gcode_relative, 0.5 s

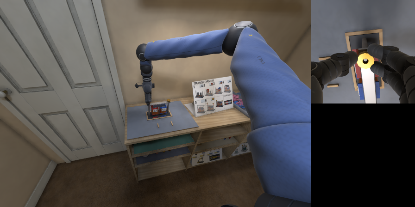R 796 -104 162, 0 0 -100, 99 -17 0, 17, tips 0 -20 177, 15 16 178, -15 23 178. Camera 143 -23 627, 79 -17 -59, -21 -98 0

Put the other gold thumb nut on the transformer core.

G91 G1 X0.3 Y-3.6 Z1.3 A0.1 B-0.1 C48.1 S32.9
M100 (thumb) 0.0 -7.7 0.4
M100 (index) 0.0 10.9 0.6
M100 (middle) 0.0 5.1 0.5
